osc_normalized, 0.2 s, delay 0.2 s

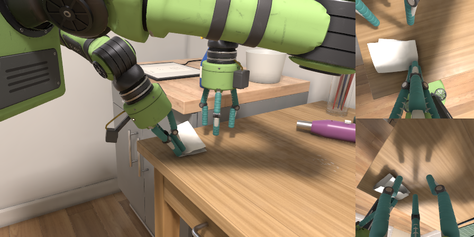R 370 -351 46, 1 0 -100, 52 -85 0, 59. L 283 -278 15, 25 -47 -85, -58 -77 26, 2. Camera -271 -408 286, 92 22 -33, 24 -97 1

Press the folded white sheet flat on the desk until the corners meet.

[-0.059, 0.069, -0.012, -0.037, 0.078, -0.048, -0.16, 0.000, 0.000, 0.000, 0.000, 0.000, 0.000, 1.00]
